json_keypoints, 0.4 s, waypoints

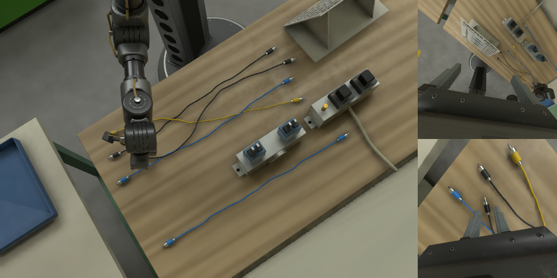R 162 -627 37, -22 -13 -97, -50 87 0, 28. L 457 1 571, 0 0 -100, 0 -100 0, 110. Base. Camera 535 -691 1111, -19 18 -96, 87 48 -8
{"right": {"points": [189.0, -610.8, 152.9, 174.2, -647.6, 37.2, 150.1, -605.8, 37.0]}, "left": {"points": [457.2, 0.5, 691.0, 457.2, -64.5, 571.0, 457.1, 65.5, 571.0]}, "base": [0.0, 0.0, 0.000]}

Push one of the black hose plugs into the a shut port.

{"right": {"points": [184.1, -614.2, 129.9, 169.1, -650.9, 14.1, 145.1, -609.1, 14.0]}, "left": {"points": [457.2, 0.6, 691.2, 457.1, -64.4, 571.2, 457.1, 65.6, 571.3]}, "base": [0.1, 0.0, 0.000]}
